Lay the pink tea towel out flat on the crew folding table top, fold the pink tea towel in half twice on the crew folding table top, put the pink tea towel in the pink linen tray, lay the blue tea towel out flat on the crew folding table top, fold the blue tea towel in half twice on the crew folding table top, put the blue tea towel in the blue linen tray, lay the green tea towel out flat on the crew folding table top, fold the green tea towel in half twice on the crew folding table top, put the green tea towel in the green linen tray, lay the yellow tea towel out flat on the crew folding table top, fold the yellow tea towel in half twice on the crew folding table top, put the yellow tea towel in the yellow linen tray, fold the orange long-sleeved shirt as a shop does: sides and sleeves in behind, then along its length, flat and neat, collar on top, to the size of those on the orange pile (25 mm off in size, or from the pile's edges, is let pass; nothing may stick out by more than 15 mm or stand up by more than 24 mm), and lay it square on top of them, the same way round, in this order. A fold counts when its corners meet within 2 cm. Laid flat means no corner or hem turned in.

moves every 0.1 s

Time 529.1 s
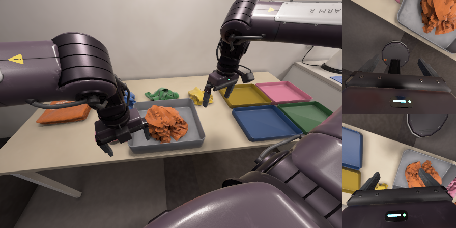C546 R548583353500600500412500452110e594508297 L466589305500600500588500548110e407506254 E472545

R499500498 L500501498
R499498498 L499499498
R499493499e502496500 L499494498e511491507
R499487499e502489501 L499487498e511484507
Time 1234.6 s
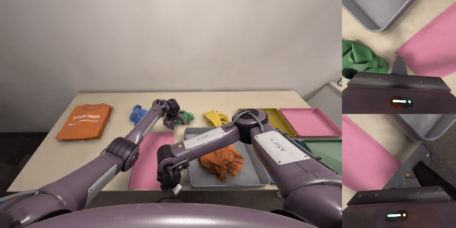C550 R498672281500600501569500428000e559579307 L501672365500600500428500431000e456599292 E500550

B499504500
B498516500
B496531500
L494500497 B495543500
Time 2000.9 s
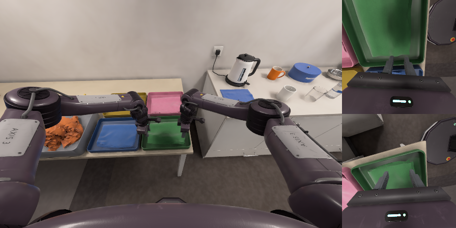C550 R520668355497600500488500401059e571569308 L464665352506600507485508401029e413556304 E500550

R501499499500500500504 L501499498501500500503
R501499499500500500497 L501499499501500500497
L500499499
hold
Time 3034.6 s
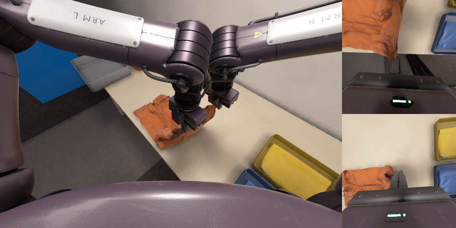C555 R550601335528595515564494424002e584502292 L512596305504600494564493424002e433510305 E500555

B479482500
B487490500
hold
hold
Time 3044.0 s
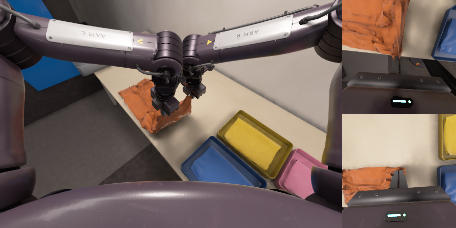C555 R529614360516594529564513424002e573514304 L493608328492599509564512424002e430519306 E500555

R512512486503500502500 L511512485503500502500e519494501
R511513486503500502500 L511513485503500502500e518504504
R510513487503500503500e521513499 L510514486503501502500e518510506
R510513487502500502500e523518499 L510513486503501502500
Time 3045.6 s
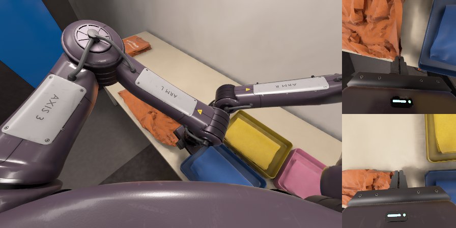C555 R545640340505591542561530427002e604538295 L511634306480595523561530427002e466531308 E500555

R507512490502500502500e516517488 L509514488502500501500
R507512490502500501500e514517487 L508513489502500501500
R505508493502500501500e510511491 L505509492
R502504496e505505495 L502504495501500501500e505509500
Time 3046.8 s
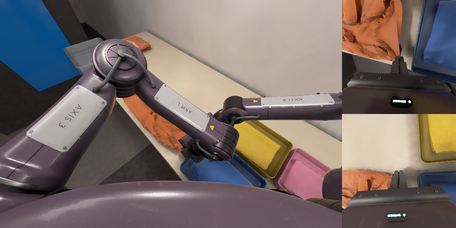C555 R549646336503589545560534428002e611545290 L515641301478594526560535428002e474537306 E500555

R499497497
hold
hold
hold
R500501498499500499500 L499501498499500499500
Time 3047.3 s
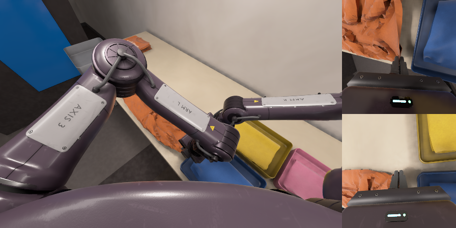C555 R549645335503589545560535428002e611544290 L515640301478594526560535428002e474537306 E500555

R500502498 L499503498
R500504498497500498500 L499507498497500498500
R500507498496500496500 L500510498496500496500
R500508498495500495500 L500512498495500495500
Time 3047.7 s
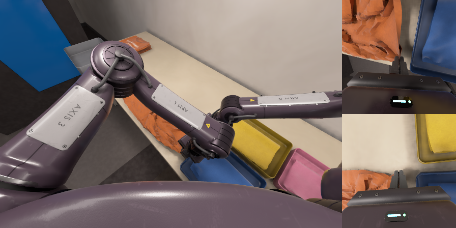C555 R550647335505591542561531427002e608545293 L515643301480595523561531427002e471539308 E500555

R500508498495500495500 L499514498495500495500
R501509497495500496500 L499514499494500495500
R501509497495500496500 L499513499494500495500
R500508497495500496500 L498512500495500495500
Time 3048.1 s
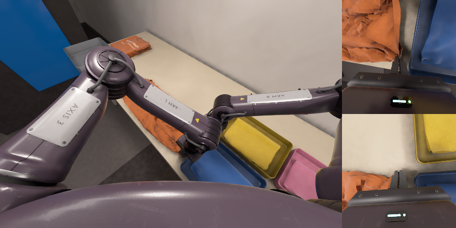C555 R550652334512593534563520425002e604546297 L515650300488598514563518425002e465543310 E500555

R499507498496500496500 L498512500495500495500
R500505498497500497500 L499508499496500496500
R500502498 L499504499
hold
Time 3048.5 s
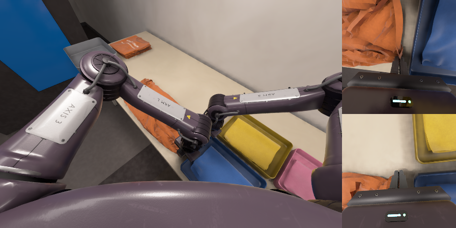C555 R551654334515594530563514424002e601547299 L515653301493599509564511424002e461545311 E500555

R500500499 L500500498
hold
hold
hold
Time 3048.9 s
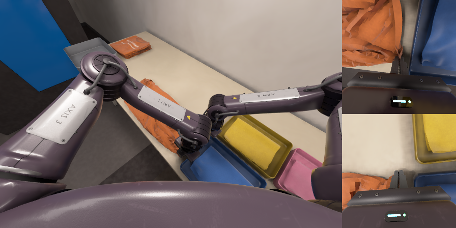C555 R550655334515594530563514424002e600548299 L515654300493599509564511424002e460546312 E500555

hold
R499499498500500500514 L499499499499500500514
R499499498500500500508 L500499499499500500507
R500499499
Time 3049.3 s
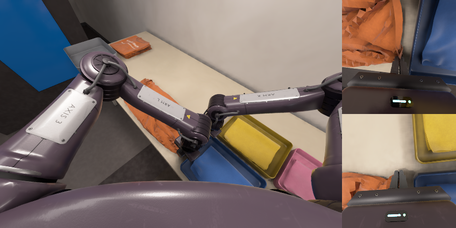C555 R550655334515594530563515424002e600548299 L515654301493599508564511424002e460546312 E500555

hold
hold
R499499499500499500497
hold
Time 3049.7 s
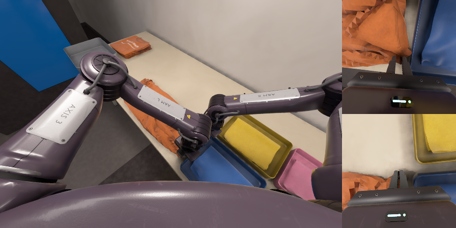C555 R551655334515594530564514424004e601548299 L515654300493599508564511424016e460546312 E500555

R499499499500500500505
hold
hold
R499499499500500499510 L499499499501500500510
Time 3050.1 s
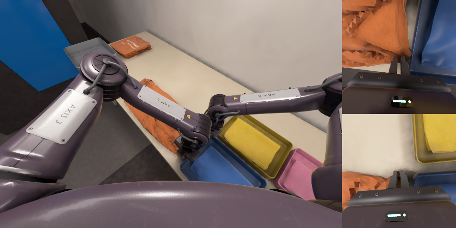C555 R551655334515594530564514424008e601548299 L515654300493599508564510424008e460546312 E500555

hold
hold
hold
hold
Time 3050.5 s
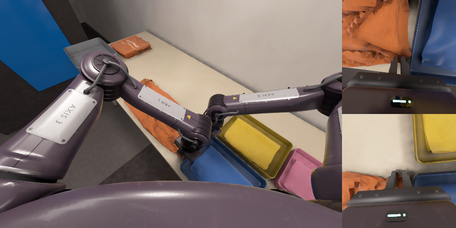C555 R551655334516594530564514424018e600548300 L515654300493599508564511424008e460546312 E500555

hold
hold
hold
hold
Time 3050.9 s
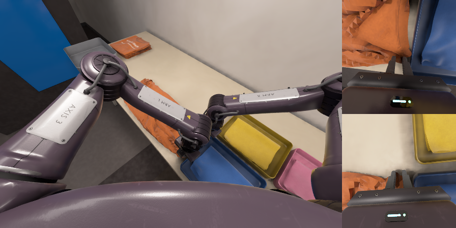C555 R550655334516594530564514424018e600548300 L515654300493599508564511424018e460546312 E500555

hold
hold
R499497500 L499497499499500499500
R499493500 L499494499
R499487499499500499500 L499488500499500499500
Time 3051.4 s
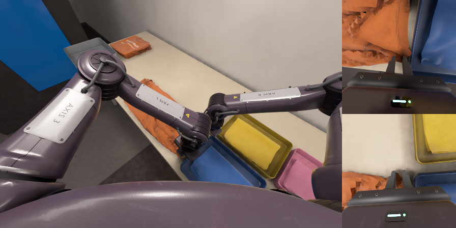C555 R550653334516594530564513424018e600547299 L515652300494600507564510424018e459545312 E500555

R499483499498500498500 L499483499498500498500e491488501
R498480499498500498500 L498481500498500498500
R498479499497500498500e496487502 L497479500498500498500
R501479498497500498500 L495479501498499498500
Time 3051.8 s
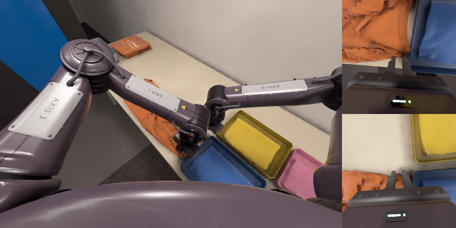C555 R550646334518595527564509424018e599543300 L515645301496600504564506424018e455540312 E500555

R504479497497500499500 L491479503498497498500
R508479493497500500500 L484479507498494499500
R511479490496500501500 L479479510499492499500
R515478488496500501500e516486484 L475479510499491499500
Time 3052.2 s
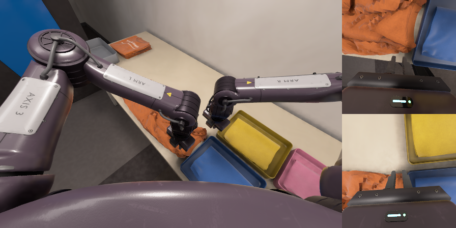C555 R555636331517596521564505424018e604538296 L508635304499600502571502430018e444535312 E500555

R516478487496500501500e515480482 L473478511500490500500
R516478486495500502500e515483480 L471477512500489500500
R515478487495500502500 L472478512499489499500
R515479487496500501500 L474480511499490499500
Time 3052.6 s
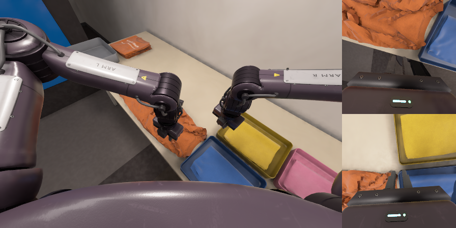C555 R561627326515598516564502423018e612531287 L497626310499600501581501441018e429530310 E500555

R514481488496500501500e512492482 L477483510499491500500e476485490
R510486491497500501500e507491487 L483487508500494500500e486482491
R505492494e503493493 L489493504500496500500e492487493
R502497497499500500500e500496498 L494497502
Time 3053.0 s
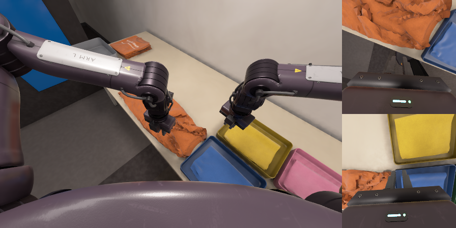C555 R566621323513598512564500423018e616528280 L489620313500600500587500450018e421523306 E500555

hold
R499499500
hold
hold
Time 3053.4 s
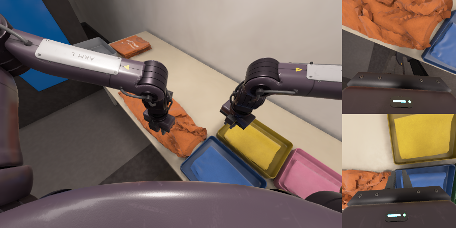C555 R566621323513598511564500423018e616527280 L489620314500600500587500450018e421523306 E500555

R501499498 L494500499500499500500
R502499498500501501500 L487500499500497500500
R505499498499502502500 L475500499500494500500
R508499498498503502500 L465499500500492500500
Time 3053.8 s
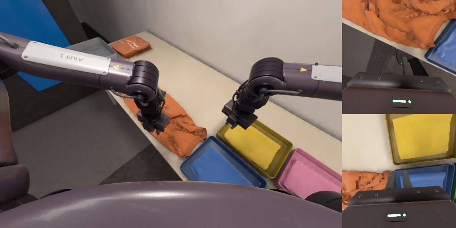C555 R568621322512599510563500422018e617528278 L482620314499600500590500456018e416523304 E500555

R510499497498504502500 L458499501500490500500e463501482
R511499497498504503500 L455500501500489500500e462501478
R512499498498503503500 L455499501500489500500e463503476
R512499498498503503500 L455498501500489500500e464505474
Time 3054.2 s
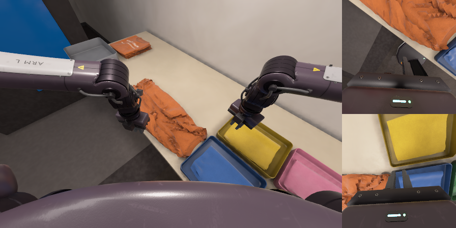C555 R574621322508600506559500419018e621531273 L463620315500600500596500471018e399525294 E500555

R512499498498504503500 L455498501500490500500e467506472
R512500498498504502500 L456499501500490500500
R511500498498504502500 L456501501500489501500
R510500498498504503500 L456501502500489501500
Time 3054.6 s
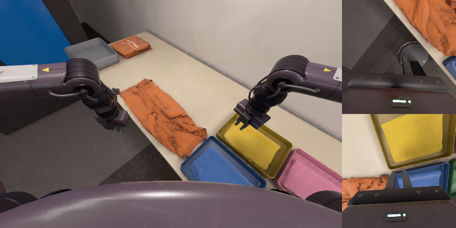C555 R579621321504600502553500415018e624533268 L443620316500600500599500487018e385529281 E500555

R510500498498503503500 L458501501500490500500
R510499498499503502500 L462500499500491500500
R507499499499502502500 L472499499501493501500
R504499499 L483499499500496501500
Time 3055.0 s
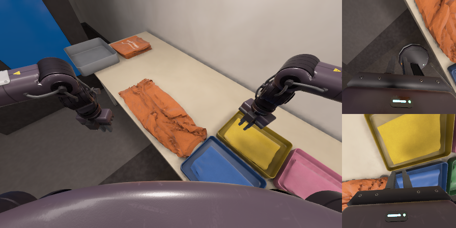C555 R582621321500600500550500414018e626535265 L429621316500600500600500499018e377534269 E500555

R503500500500501500500 L493499499500498500500
hold
R500499499500500500500
hold
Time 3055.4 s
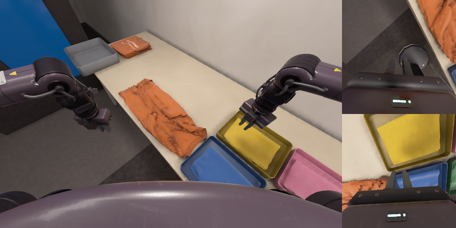C555 R583621321500600500550500413018e626535264 L428620316500600500600500500018e376535267 E500555

hold
hold
L500500499
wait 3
B500502499
B501506494
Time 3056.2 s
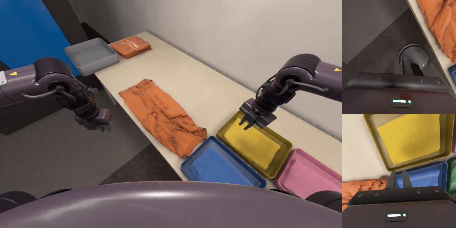C555 R583621321500600500550500413018e626535265 L428620316500600500600500500018e376535267 E500555

B502513488
B503521481
L497501500500500500500 B504529475
B506535469
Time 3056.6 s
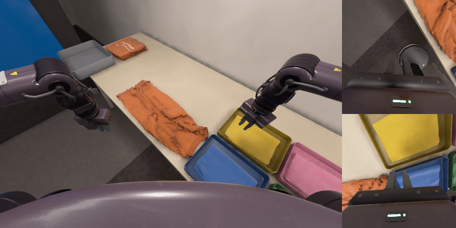C555 R582621322500600500550500413018e627535266 L428621316500600500600500500018e376535266 E500555

L498500499 B507541464
B508546459
B509550454
B510555450
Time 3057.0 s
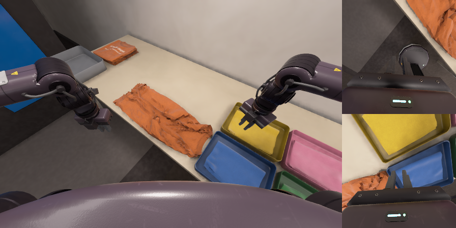C555 R583621322500600500550500413018e628535267 L428621316500600500600500500018e378535265 E500555

B511559447
B512562444
B513565442
B513566441
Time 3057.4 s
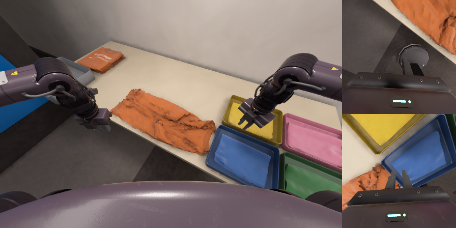C554 R581621323500600501550501413018e625535271 L426620318499600500600501500018e376535267 E500555

B513567440
B513566440
B513565440
B513563441
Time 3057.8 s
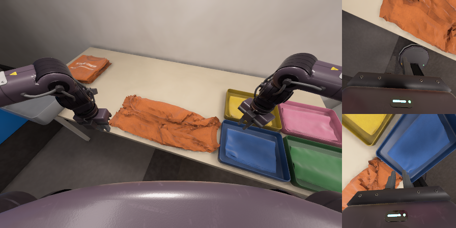C555 R580622322500600500550500413018e622535266 L426621316500600500600500500018e372535267 E500555

B511561444
B510558448
B510555451
B509550455
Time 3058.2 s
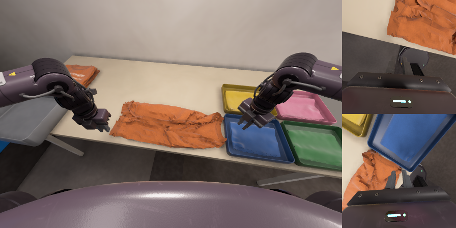C555 R580621322500600500550500413018e625535269 L426621317500600500600500500018e375536264 E500555

B508545459
B507539465
B505534471
B504528477
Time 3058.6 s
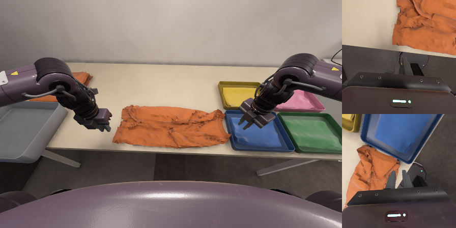C555 R583621322501600500550500413018e628535268 L428621317500600500600500500018e378536267 E500555

B504522481
B502513488
B500505494
hold
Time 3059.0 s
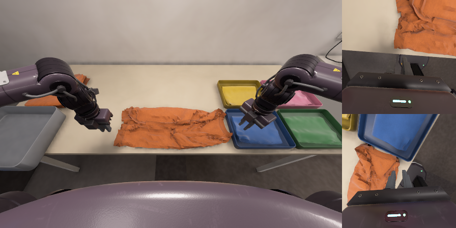C555 R583621322500600500550500413018e627536265 L428621316500600500600500500018e377535268 E500555

hold
hold
hold
hold
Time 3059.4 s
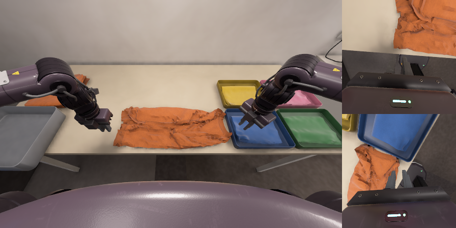C555 R583622322500600500550500413018e626536265 L428621317500600500600500500018e376535268 E500555

hold
hold
hold
R499501500500501500500 L501502501500502500505
